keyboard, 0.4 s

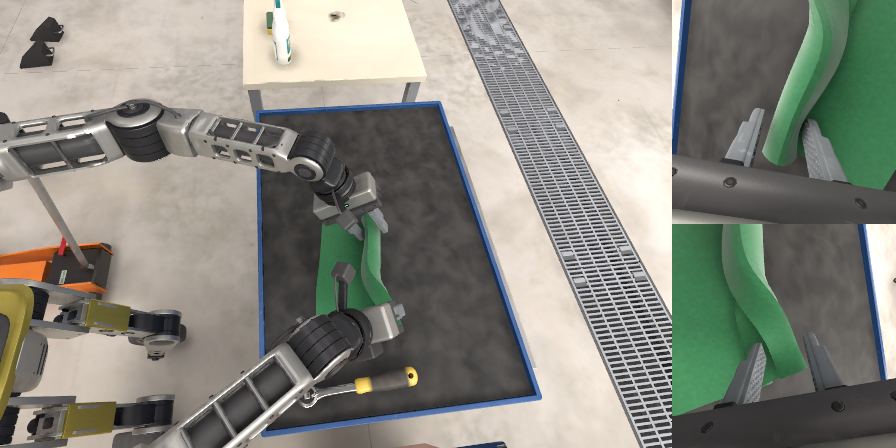R 111 610 146, 54 76 37, 79 -61 9, 40. L 93 612 310, 54 82 -18, -84 53 -9, 40. Camera 648, 4 89 46, 100 -4 0

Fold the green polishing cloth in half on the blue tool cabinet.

R> d21 r33 w2 i1 l7 z8 L> d21 r33 w2 i1 l7 z8
